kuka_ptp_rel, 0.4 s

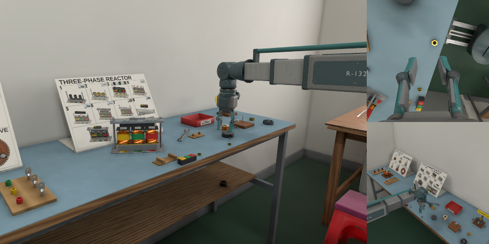R joints 7 87 96 97 0 -87 -112, 696 -82 78, 0 0 -100, -97 -26 0, 39. Torso joints 655. Base. Camera 43 772 384, 70 -66 -26, -68 -73 1

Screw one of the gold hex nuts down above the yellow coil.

PTP_REL {A1 0.79, A2 -2.22, A3 -2.3, A4 -2.2, A5 0.21, A6 2.79, A7 -2.72}
